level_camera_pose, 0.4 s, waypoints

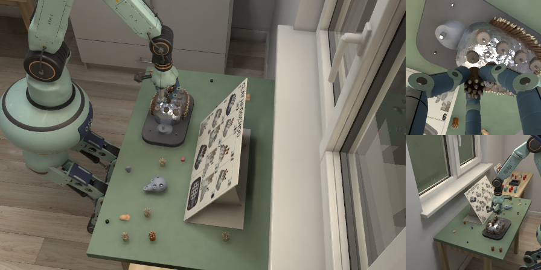R -110 1064 1028, 0 100 1, 22 -1 97, 13, tips 0 -13 146, 13 8 146, -13 7 146. Base. Camera 1210, 2 78 63, 100 -2 0
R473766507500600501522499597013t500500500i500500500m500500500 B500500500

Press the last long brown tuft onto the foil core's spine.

R472772507500600500522500598000t500517490i478487485m522488485
